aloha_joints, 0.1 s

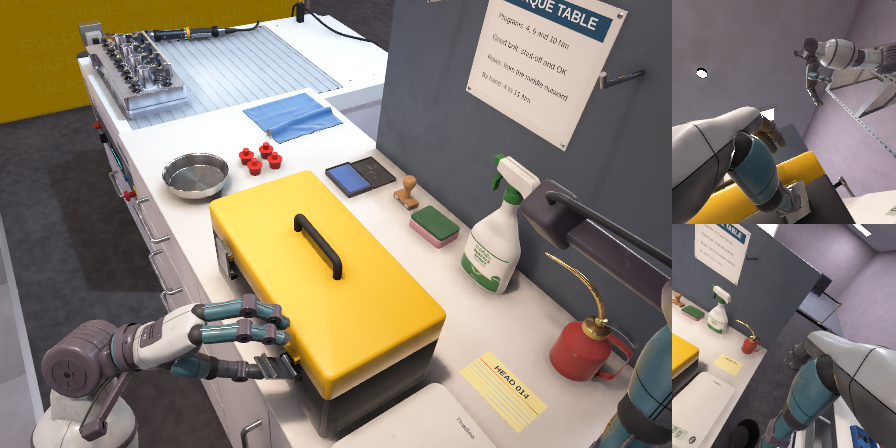R joints 153 16 -64 97 -95 114 -101, 592 99 421, 0 0 -100, 100 0 0, 119, tips 21 -13 152, 30 130 154, 6 130 155. L joints 32 19 64 137 107 -67 -29, 451 438 163, 83 -46 -32, -27 16 -95, 79, tips 21 -8 153, 30 -107 154, 6 -107 154. Torso joints 330. Camera 310 100 736, 43 60 -68, 84 -54 6
[0.562, 0.336, 1.116, 2.397, 1.873, -1.166, -0.511, 0.66, 0.021, -0.008, 0.153, 0.030, -0.107, 0.154, 0.006, -0.107, 0.154, 2.671, 0.279, -1.125, 1.699, -1.657, 1.990, -1.769, 1.00, 0.021, -0.013, 0.152, 0.030, 0.130, 0.154, 0.006, 0.130, 0.155, 0.330]

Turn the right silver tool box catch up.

[0.590, 0.386, 1.082, 2.391, 1.838, -1.132, -0.467, 0.65, 0.021, -0.009, 0.153, 0.030, -0.107, 0.154, 0.006, -0.107, 0.154, 2.671, 0.279, -1.125, 1.699, -1.657, 1.990, -1.769, 1.00, 0.021, -0.013, 0.152, 0.030, 0.130, 0.154, 0.006, 0.130, 0.155, 0.330]
